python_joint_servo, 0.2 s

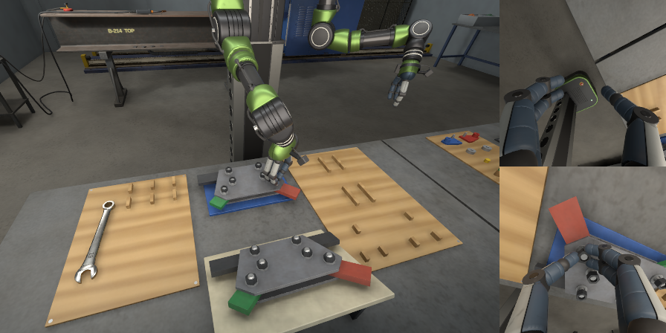R joints -4 25 50 33 -93 62, 564 -137 55, 1 -5 -100, 47 -88 5, 7, tips 0 -13 144, 12 11 145, -12 11 145. L joints 52 -6 108 40 -97 101, 349 452 164, -1 0 -100, 83 -56 0, 55, tips 0 37 146, 12 -35 146, -12 -36 146. Torso joints 843. Base. Camera 1048 -388 537, -73 25 -63, 29 96 4
right.servo_j([-0.062, 0.440, 0.873, 0.578, -1.624, 1.081])
right.gripper.move(0.007)
right.move_thumb(0.000, -0.013, 0.144)
right.move_index(0.012, 0.011, 0.145)
right.move_middle(-0.012, 0.011, 0.145)
left.servo_j([0.912, -0.100, 1.887, 0.701, -1.702, 1.756])
left.gripper.move(0.055)
left.move_thumb(0.000, 0.037, 0.146)
left.move_index(0.012, -0.035, 0.146)
left.move_middle(-0.012, -0.036, 0.146)
torso.move(0.843)
base.move(0.000, 0.000, 0.000)

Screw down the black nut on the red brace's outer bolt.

right.servo_j([-0.044, 0.295, 1.095, 0.675, -1.314, 1.605])
right.gripper.move(0.000)
right.move_thumb(0.000, 0.008, 0.134)
right.move_index(0.012, -0.004, 0.138)
right.move_middle(-0.012, -0.003, 0.139)
left.servo_j([0.912, -0.101, 1.888, 0.701, -1.701, 1.756])
